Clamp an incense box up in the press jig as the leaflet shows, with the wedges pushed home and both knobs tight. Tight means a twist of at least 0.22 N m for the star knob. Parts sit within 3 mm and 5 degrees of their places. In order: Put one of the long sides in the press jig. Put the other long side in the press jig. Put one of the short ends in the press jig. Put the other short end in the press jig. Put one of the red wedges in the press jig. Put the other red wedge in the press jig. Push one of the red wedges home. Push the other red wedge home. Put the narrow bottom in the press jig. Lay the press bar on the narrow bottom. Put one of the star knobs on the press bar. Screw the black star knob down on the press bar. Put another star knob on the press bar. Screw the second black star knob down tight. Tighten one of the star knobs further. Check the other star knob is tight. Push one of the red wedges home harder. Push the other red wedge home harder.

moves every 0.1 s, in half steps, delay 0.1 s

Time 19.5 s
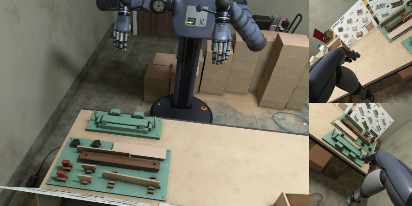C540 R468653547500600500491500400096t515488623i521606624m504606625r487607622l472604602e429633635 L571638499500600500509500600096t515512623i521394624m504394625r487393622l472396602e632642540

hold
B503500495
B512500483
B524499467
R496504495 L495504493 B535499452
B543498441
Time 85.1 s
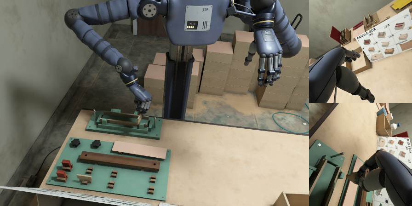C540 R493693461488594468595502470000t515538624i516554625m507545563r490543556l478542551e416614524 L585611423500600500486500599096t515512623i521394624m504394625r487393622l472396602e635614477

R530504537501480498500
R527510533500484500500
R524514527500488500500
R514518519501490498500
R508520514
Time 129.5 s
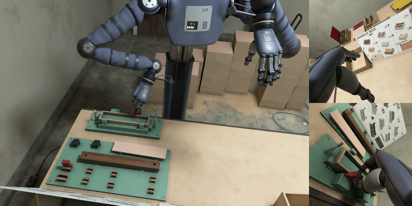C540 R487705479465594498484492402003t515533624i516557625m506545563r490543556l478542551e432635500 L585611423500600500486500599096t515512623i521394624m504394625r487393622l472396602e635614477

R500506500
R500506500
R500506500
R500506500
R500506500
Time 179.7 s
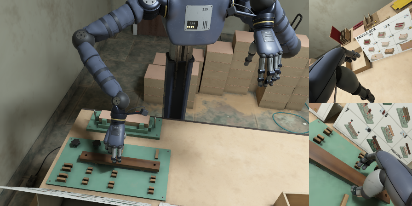C540 R471711415499600498486498401052t515513624i524580625m506581625r490540566l478540559e429625497 L585611423500600500486500599096t515512623i521394624m504394625r487393622l472396602e635614477

R498502495500502500500
hold
R500500500
hold
Rt500501500
R502504501i500499500m500499500
R499508502
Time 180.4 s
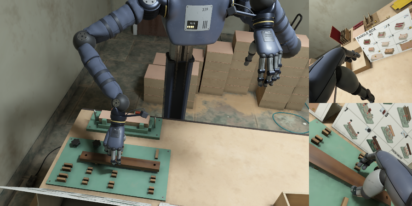C540 R471712414499600498485498401052t515514624i524580625m506581625r490540566l478540559e430626496 L585611423500600500486500599096t515512623i521394624m504394625r487393622l472396602e635614477

R499512502
R499516502m500499500
R500520500
R500520500
R500518500
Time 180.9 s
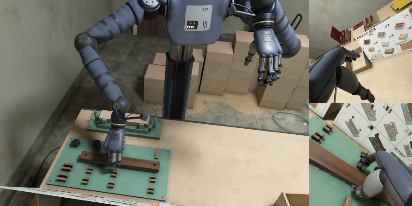C540 R471716414499600498485498401050t515514624i524579625m506579625r490540566l478540559e431628495 L585611423500600500486500599096t515512623i521394624m504394625r487393622l472396602e635614477

R500516500
R502512501
R502508501
hold
hold
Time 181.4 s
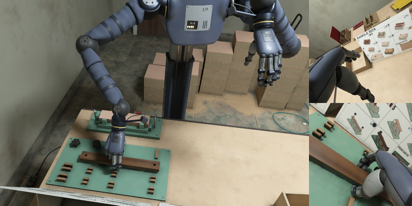C540 R471720415499600498485498401050t515514624i524579625m506579625r490540566l478540559e433630495 L585611423500600500486500599096t515512623i521394624m504394625r487393622l472396602e635614477

Rt500504500i500496500m500496500
Ri500498500m500498500
Rt501514498i500493500m500493499r500500498l501500499
Rt500502500i500499500m500499500r500499500l500499501
Rt501512498i499493499m500493499r500500499l500500499
Rt500497500i500499500m500500501r500500501l500500501
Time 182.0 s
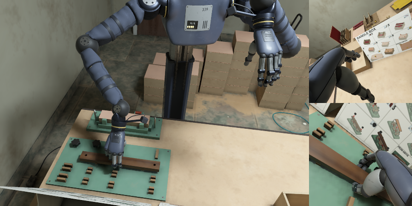C540 R471720415499600498485498401037t515522624i523574625m506574625r490540565l478539559e433630495 L585611423500600500486500599096t515512623i521394624m504394625r487393622l472396602e635614477

Rt500498500i501500500
Rt500509499i500495500m500496499r500500499l501500500
Rt502523495i499489498m500489497r500500497l500500497
Rt503531491i498485497m500485495l501500497
Rr500500497
R500500500t503530490i498483496m499484495r500500497l501501498
Rl500500498
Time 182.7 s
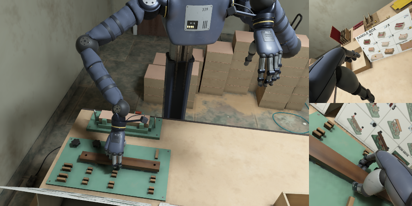C540 R471720415499600498485498401034t515524624i524573625m506573625r490540562l479540556e433630495 L585611423500600500486500599096t515512623i521394624m504394625r487393622l472396602e635614477

Rr500500497l500500498
Rr500500497l500500498
hold
R499498502r500501498l500501498
R499496502
R500492500
R503488499m500485495r500501499l500501499
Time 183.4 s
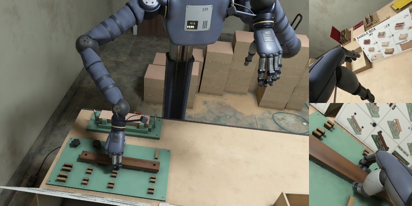C540 R471719415499600498485498401034t515524624i523573625m506573625r490541558l479541552e432630495 L585611423500600500486500599096t515512623i521394624m504394625r487393622l472396602e635614477

R502482501
R502480501
R499474502t502530490r499501499
R500472504e488480500
R500468504
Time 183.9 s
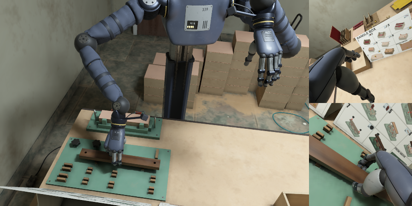C540 R471715415499600498485498401034t515523624i523572625m506573625r490542557l478542552e431628496 L585611423500600500486500599096t515512623i521394624m504394625r487393622l472396602e635614477

R499464506
R498460512
R498458520
R500458530
R500462541
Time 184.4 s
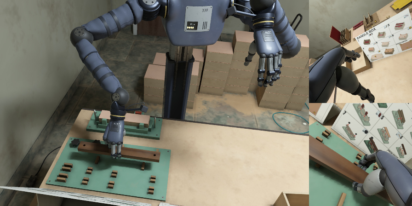C540 R470705418499600498485498401034t515523624i523572625m506573625r490542556l478542551e427622498 L585611423500600500486500599096t515512623i521394624m504394625r487393622l472396602e635614477

R497470551
R493478558
R495484559500498500500
R497488560
R499490559
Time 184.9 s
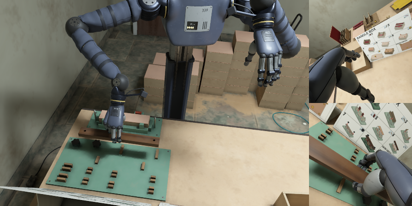C540 R470698431499600498486498401034t515523624i523572625m506573625r490542556l478542551e421616508 L585611423500600500486500599096t515512623i521394624m504394625r487393622l472396602e635615477

R498490558
R498492558
R498494558
R501496560
R501496564
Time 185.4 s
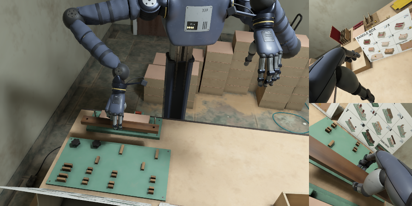C540 R469696447499600498486498401034t515523624i523572625m506573625r490542556l478542551e417610517 L585611423500600500486500599096t515512623i521394624m504394625r487393622l472396602e635615477

R502498563
R501500560
R504502555
R505504549
R506508540
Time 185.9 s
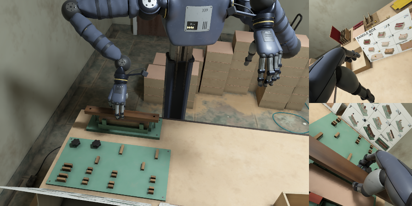C540 R470696464499600498486498401034t515523624i523572625m506573625r490542556l478542551e415604524 L585611423500600500486500599096t515512623i521394624m504394625r487393622l472396602e635615477

R502510533
R503510524
R503510520
R500506512
R500504504
